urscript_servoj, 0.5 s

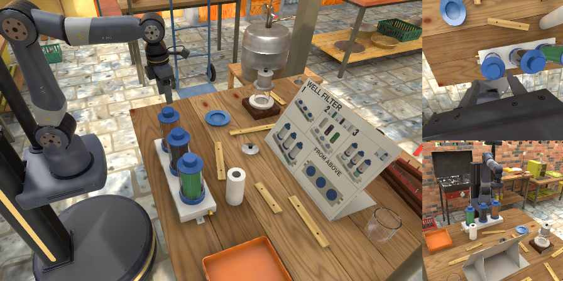R joints 14 11 78 0 87 159, 439 -95 272, 5 -2 -100, 12 -99 3, 60. Torso joints 405. Camera 293 -897 782, 27 70 -67, 93 -36 0
servoj([0.2435, 0.1977, 1.3664, -0.0063, 1.5226, 2.7723])
rq_move(115)
set_torso([0.405])

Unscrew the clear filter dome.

servoj([0.2464, 0.2312, 1.3465, 0.0023, 1.5604, 2.9304])
